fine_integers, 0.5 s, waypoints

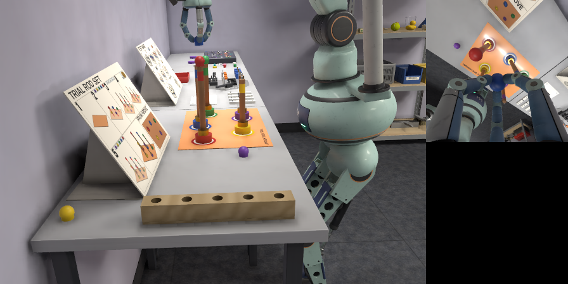R 431 100 324, 0 1 -100, 17 -98 -2, 23, tips 0 -18 145, 17 10 146, -17 10 145. Base. Camera 391 1320 433, 1 -94 -35, -100 1 -4
43058,9979,32359,-31147,-2727,55,2276,0,-1834,14489,1741,994,14559,-1699,1008,14532,0,0,0

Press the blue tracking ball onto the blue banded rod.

44475,1661,28841,-31235,-2739,59,815,0,419,13174,-1351,-700,12343,1257,-685,12342,-16,4,-1
